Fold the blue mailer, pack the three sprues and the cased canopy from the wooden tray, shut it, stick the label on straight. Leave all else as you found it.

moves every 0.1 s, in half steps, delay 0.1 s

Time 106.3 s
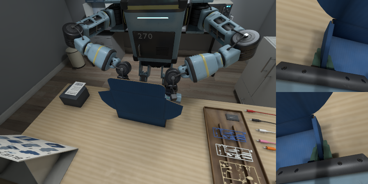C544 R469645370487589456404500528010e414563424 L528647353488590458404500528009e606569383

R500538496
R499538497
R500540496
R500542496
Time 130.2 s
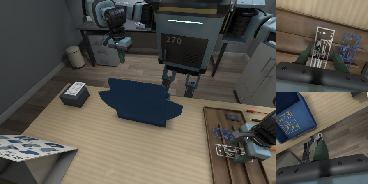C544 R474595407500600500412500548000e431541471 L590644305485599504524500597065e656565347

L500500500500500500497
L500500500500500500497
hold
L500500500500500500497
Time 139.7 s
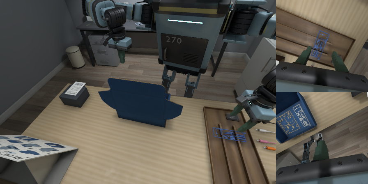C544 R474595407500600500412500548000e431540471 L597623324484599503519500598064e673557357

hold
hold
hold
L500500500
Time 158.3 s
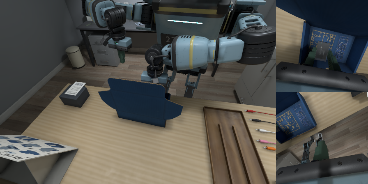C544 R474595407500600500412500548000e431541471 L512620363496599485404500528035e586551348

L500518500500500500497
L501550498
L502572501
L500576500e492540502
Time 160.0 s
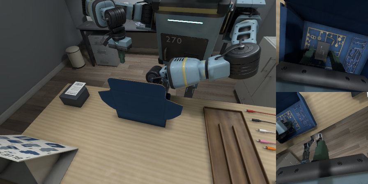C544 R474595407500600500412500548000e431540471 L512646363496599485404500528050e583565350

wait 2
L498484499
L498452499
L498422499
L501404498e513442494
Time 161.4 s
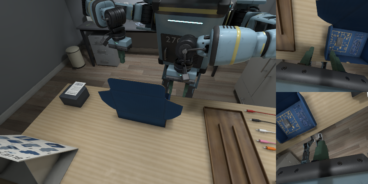C544 R474595407500600500412500548000e431541471 L544608356497600492407500538050e620544341

L604460484507510497500e610490508
L605460482508510495500e610494516
L607460481508510495500e609494524
L609458479508510495500
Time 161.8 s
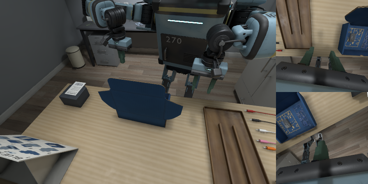C544 R474595407500600500412500548000e431541471 L566599352498600497410500544050e644542344

L585468484507508497500
L540486492
hold
L498502499
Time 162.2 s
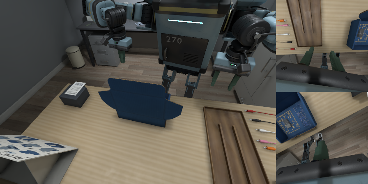C544 R474595407500600500412500548000e431541471 L578595350499600500412499548050e655543348

hold
hold
hold
hold
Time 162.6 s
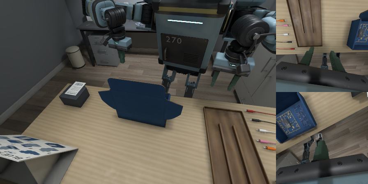C544 R474595407500600500412500548000e431540471 L578595350500600500412500548050e655543348

L501500498
hold
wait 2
B499498501
B498494504
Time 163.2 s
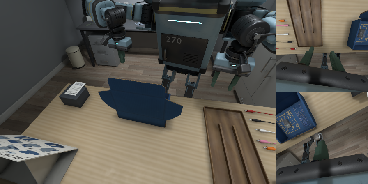C544 R474595407500600500412500548000e431540471 L578595350500600500412500547050e655543348

L499500502 B496488508
B494482513
B493476517
B491472520
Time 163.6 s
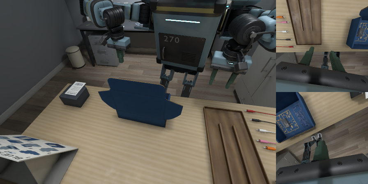C544 R470594409500600500410500544000e425540471 L577595356500600500410500544050e654543357

B490469522
B489466524
B489465525
B489465525
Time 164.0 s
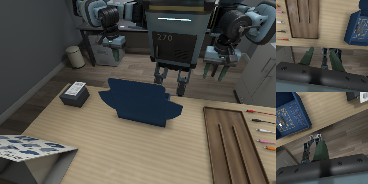C544 R464595413500600500408500538000e414540472 L573595367500600500407500538050e650543374

B489465524
B490468522
B491472520
B493477517
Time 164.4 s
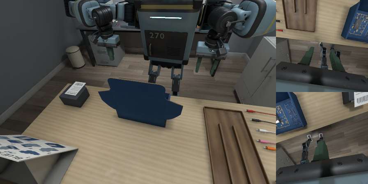C544 R456595416500600500405500532000e403540472 L569595378500600500405500531050e646543390

B494482514
B496487510
B498494504
hold
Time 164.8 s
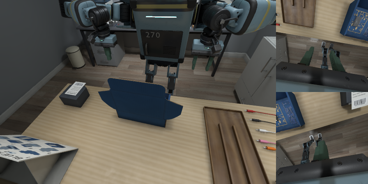C544 R454595417500600500404500529000e399540471 L567595383500600500404500528050e643543397

hold
hold
L499500502
hold
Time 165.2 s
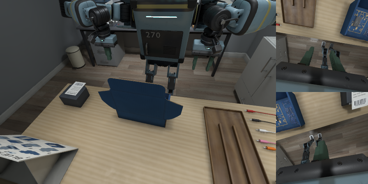C544 R454595417500600500404500529000e399540471 L568595382500600500404500529050e644543396

hold
hold
R501500494500496500536 L499500495499504502487
R500496465498470496500 L484498472495528511500
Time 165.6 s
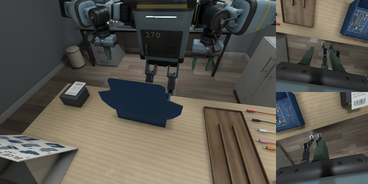C544 R454595416500600500404500528003e399540471 L567595382499600499405499530041e643543396

R502492436495442492500 L468498445491554523500
R504492420494432491500 L462498432490566529500
R505494419492430490500 L463498430490568529500
R504494420492428490500e521504459 L463496433488568530500e499520495
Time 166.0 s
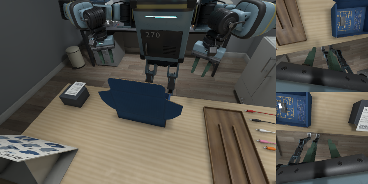C544 R455593401507600498402506481036e402542462 L560594369480598498428487568037e644548396

R501496421491428492500e523504458 L461494437488568530500e490518489
R501494421491428492500e526510453 L461494437487566529500e479518485
R501496421492428490500e531512449 L462494435487566529500
R501496421492430490500 L463496433488568528500
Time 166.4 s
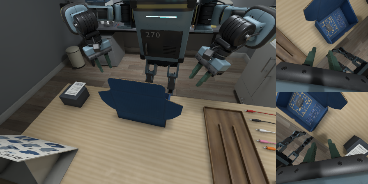C544 R455592384515599498426510433036e408544452 L552593355459591505474483595037e639552392

R500498420491432492500 L463498433490566529500
R498498419493440493500 L461498429489558526500
R495504420494450494500 L463506426489548522500
R489508418495466497500 L465512423493534515500
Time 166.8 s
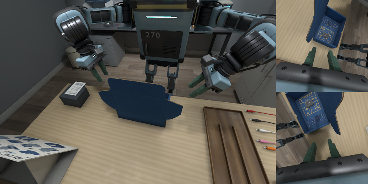C544 R455592366522598502463510408036e419547439 L544593340448583520519489597037e625558385

R483512420497482498500 L469516425496520507500e402502476
R487510448497492501500 L479512450496508502500
R495506481 L493504481
L501500498
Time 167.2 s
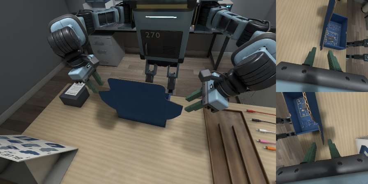C544 R452594355522597503472509404036e430549430 L539596329447581524529491595037e610558381

R499498502
R498500499
R502520497 L491514504
R508540498 L479532511500498500500
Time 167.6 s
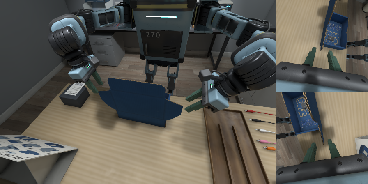C544 R453595355522598502472508404036e430550430 L539596329447582523528492596037e610559381

R512552500500498500500e499518497 L475542515
R510548499 L475540515500496500500
R507530497500498500500 L482528510
R503514499
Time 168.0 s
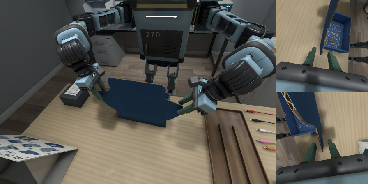C544 R455605355522598502473509404036e430554430 L533605332447582522526491596037e610563381

L498500499
hold
hold
hold
R500500500500500500494 L500500500500500500494
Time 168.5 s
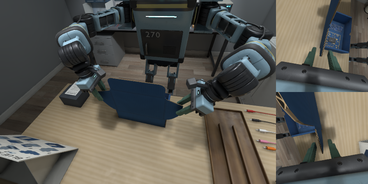C544 R455605355522598502473508404036e430554430 L533605332446582522526492596037e610563381

hold
R500500500500500500494 L500500500500500500494
R500500500500500500494 L500500500500500500494
R500500500500500500494 L500500500500500500494
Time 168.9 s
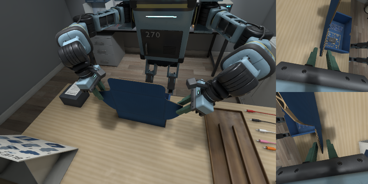C544 R455605355522598502473508404024e430554430 L533605332446582522526492596025e610563381

R500500500500500500494 L500500500500500500494
R500500500500500500494 L500500500500500500494
R500500500500500500494 L500500500500500500494
R500500500500500500494 L500500500500500500494
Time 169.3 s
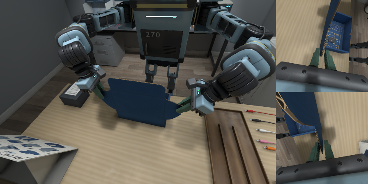C544 R455605355522598502473508404012e430554430 L533605332446582522526492596013e610563381

R500500500500500500496 L500500500500500500496
R500500500500500500497 L500500500500500500497
R500500500500500500497 L500500500500500500497
hold
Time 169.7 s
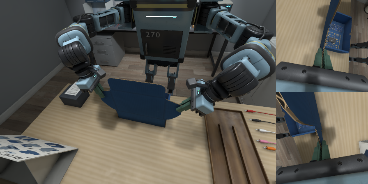C544 R455605355522598502473508404003e430554430 L533605332446582522526492596003e610563381

hold
hold
L500500500500500500497
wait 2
R501500505500516500500 L501498505499484497504
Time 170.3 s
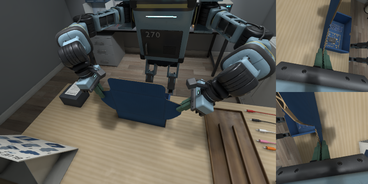C544 R455605355522598503473509404002e430554430 L533605332446582522526491596002e610563381

R503498511501532503500 L503496514499468497500
R508498517500546504500 L503496523498454496500e568486516
R511496521501556505500 L499496525498444496500e567478517
R514496523502562504500e472484523 L495496527500438496500e553474516
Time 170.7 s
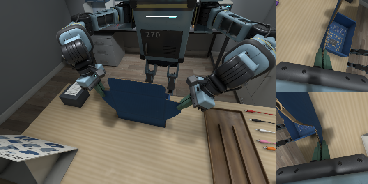C544 R456604357519598497449507414002e423553434 L534604336445583506500492600003e623561384

R516498519502564504500e482480517 L493498526500436496500
R519496514501564505500 L492496525499438495500
R520498512501564505500 L490498524500438496500
R523500512504562505500 L485500524501438494500
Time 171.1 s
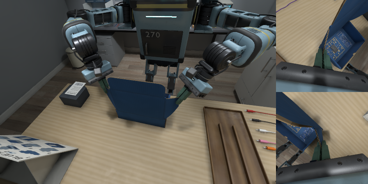C544 R459604361513599490415506448002e420549437 L532603341451585480454494589003e628554386

R524500507502562504500 L481498519501438494500
R526500504501562505500e515480491 L480498518499438495500
R527500502501562505500e524476484 L478500517499438495500
R526498499501562505500 L477498514500438496500
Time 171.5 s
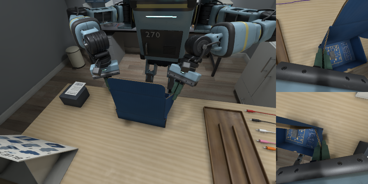C544 R465604363504599487400503492002e423545436 L529603346468586460419497558003e619549384

R524498498501556505500 L477498511500444496500
R522502502497548505500 L480502514497452498500
R517506506490536505500 L488504516490462501500e455492494
R514510516480522506500 L498510522481478505500e476498497
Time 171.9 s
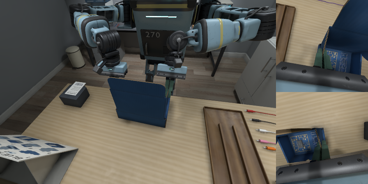C544 R469604363495599486405499531002e427543433 L524603349488585449403500523003e606547381

R512516526470508507500 L506516529470492507500e498508499
R510520534463500510500 L511520532464500509500e505518499
R507524535462496512500 L512524533462502509500e502524497
R506528532462498512500 L511528532462502509500
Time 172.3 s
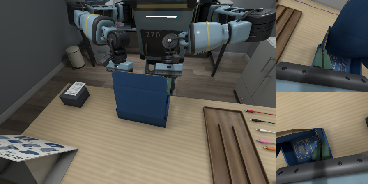C544 R472607369487593464407501536002e421541439 L526607355486570430402498518003e607551381

R507528530460500511500e487506511 L508530529462500509500
R506532529460500511500 L508532526462500509500
R505536526462498512500 L509532524460502508500
R503538523465496511500 L508534521463504508500
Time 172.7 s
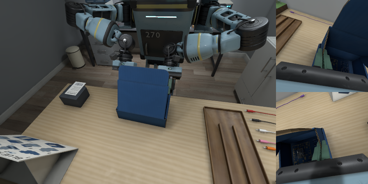C544 R473613376480576438406503534003e419545440 L528614361480545413402496520003e602561380

R501532517469496512500 L505528515466504505500e467542501
R502526513476498509500 L501522510474502505500e473536502
R502518508484500504500 L500514507484500504500e484534504
R502510504492500502500 L500508504492500502500e496524502
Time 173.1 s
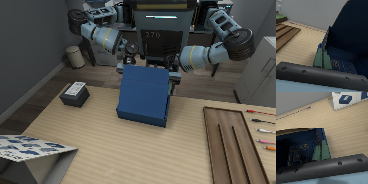C544 R474619379477559423405503531002e420553438 L529619365477523406403496523003e598569380

hold
L500500500500500500500
hold
R500500500502500501524
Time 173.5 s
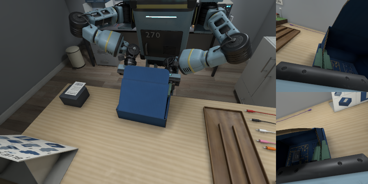C544 R474620380477557421405504531002e420554437 L529620365477521405403496523002e598570380

hold
hold
hold
hold
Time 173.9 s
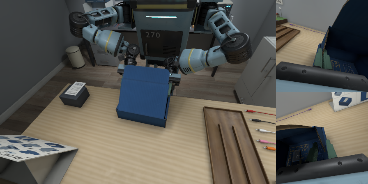C544 R474620380477558422405503531026e420554437 L529620365477521405403496523002e598570380

R502484520
R508464545502498501500e492474509
R488450554513480506500e461442549
R460444550528458512500e422416605
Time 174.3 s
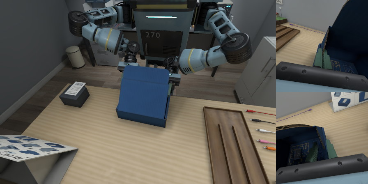C544 R475615386478559422404502528026e416548442 L529620365477521405403496523003e598570381

R448446543535448516500e422416628
R454454533534448514500e445428621
R462456524532452513500e464440605 Le500500500
R475458510529454513500e487448572
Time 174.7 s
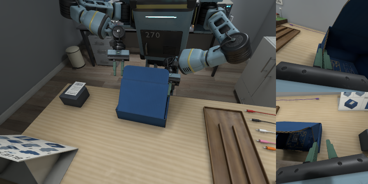C544 R465603394498575434401489491026e403532467 L529620365477521405403496523003e598570380

R487458499528456512500
R492456490529456513500e511464513
R498452485531454514500e512486488 L500500500
R507452481531452514500e510510464
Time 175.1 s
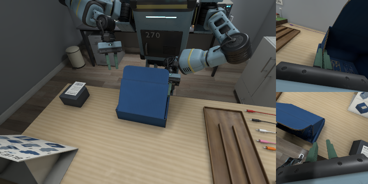C544 R462594394509587452411485456026e405525471 L529620365477521405403497523003e598570380

R517452475533448515500e522510441
R532452466537442516500e549492415
R555456456539440517500
R579476452529452513500
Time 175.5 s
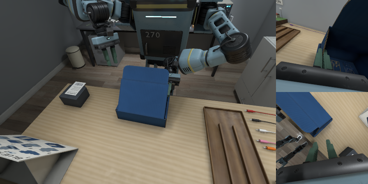C544 R467583387512598482438493422026e415524454 L529620365477521405403497523003e598570381

R595502452520466510500
R600514451516474508500e606504407
R601514449515480507500e614508417
R601512449512480507500e616516428
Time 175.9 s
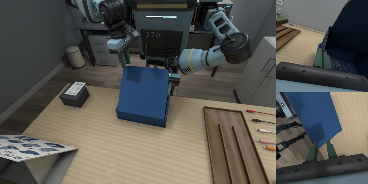C544 R487583376507600501460504408026e438525433 L529620365477521405403497523003e597570381

R595516455510480506500e611526441
R576532467509484505500e594532454
R552542476505490503500e565532470
R523528489502496501500
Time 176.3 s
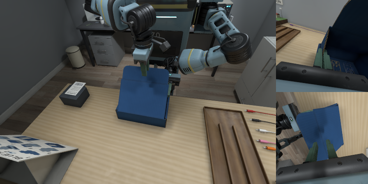C544 R506588368503599510472510405026e458531423 L529620365477521405403497523003e598570380

R505510496
hold
hold
R502508508500500500533
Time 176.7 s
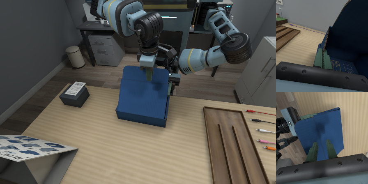C544 R508591367502599510473510404026e459532422 L529620365477521405403497523003e598570380

R505514519
R505520526496500500500
R507522527492500502500
R508526529488500504500
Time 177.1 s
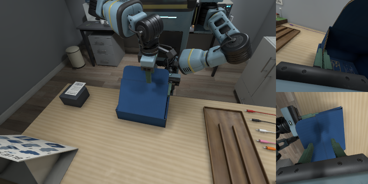C544 R509594371502600508473508404059e455531423 L529620365476520405403496523003e597571380

R506532525484500504500
R503540518480498506500e487484511
R498544511476498509500
R499540502476500509500
